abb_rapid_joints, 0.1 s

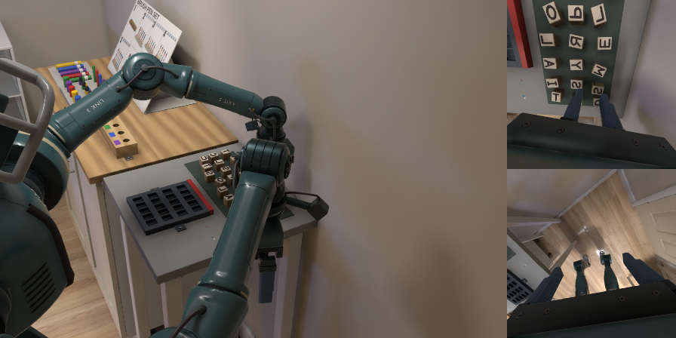R joints 101 18 -72 80 -83 113 -115, 478 -64 224, 0 0 -100, 0 -100 0, 110. L joints -62 145 33 62 -48 71 -71, 573 372 67, -1 0 -100, 98 19 -1, 31. Torso joints 355. Base. Camera 359 -667 837, 14 82 -56, 99 -14 3
T_ROB_R: MoveAbsJ [100.7,18.0,-71.8,80.2,-83.1,112.7,-114.7], vmax, fine, tool0;
T_ROB_R: g_MoveTo 110.0;
T_ROB_L: MoveAbsJ [-61.6,145.5,33.1,61.5,-48.3,71.2,-71.4], vmax, fine, tool0;
T_ROB_L: g_MoveTo 30.7;
Set_torso [355.1];
Set_base [0.0,0.0,0.0];

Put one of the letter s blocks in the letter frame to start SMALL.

T_ROB_L: MoveAbsJ [-64.3,146.9,33.2,57.6,-47.1,70.4,-69.1], vmax, fine, tool0;
Set_base [-0.1,0.0,0.0];
